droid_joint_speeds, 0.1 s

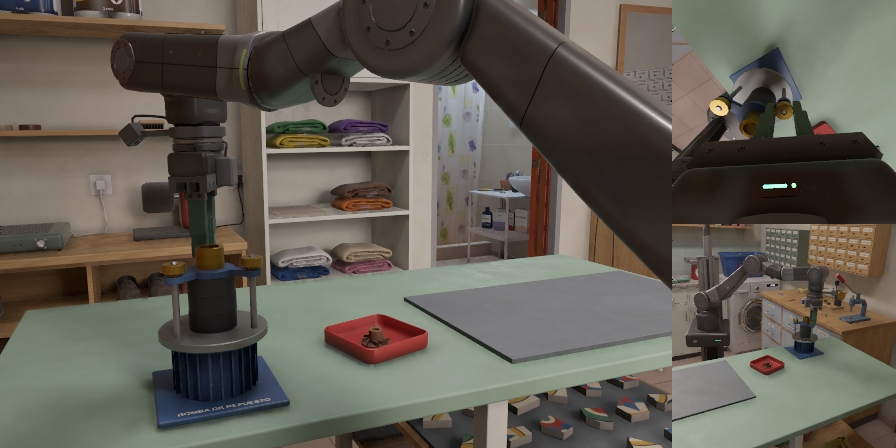R joints -52 62 21 0 98 144, 552 530 179, 0 -1 -100, 100 -2 0, 25. Torso joints 430. Camera -165 350 318, 99 1 -16, 1 -100 -1

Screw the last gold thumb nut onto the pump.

[0.00, 0.00, 0.00, 0.00, 0.00, 0.00, 0.65, 0.000]
